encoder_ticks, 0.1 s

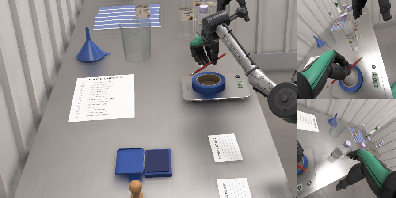R joints 105 12 -99 102 -116 82 -86, 450 88 208, 0 0 -100, 100 0 0, 96, tips 15 -12 123, 21 106 124, 4 106 125, -13 107 122, -28 104 102. L joints -4 39 10 126 56 -78 6, 407 251 109, -4 -24 -97, -96 28 -3, 2, tips 16 -38 124, 20 -56 125, 4 -54 125, -13 -51 121, -27 -51 109. Torso joints 345. Camera -527 1399 827, 64 -58 -50, -70 -71 -7
3240,2180,920,3205,723,2981,1069,96,15,-12,123,21,106,124,4,106,125,-13,107,122,-28,104,102,1997,2490,2164,3481,2690,1166,2119,2,16,-38,124,20,-56,125,4,-54,125,-13,-51,121,-27,-51,109,345

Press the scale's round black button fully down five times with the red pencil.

3240,2180,920,3206,723,2981,1070,96,15,-12,123,21,106,124,4,106,125,-13,107,122,-28,104,102,1984,2450,2210,3469,2778,1173,2121,1,16,-52,120,20,-47,122,4,-50,123,-12,-50,120,-27,-51,109,345
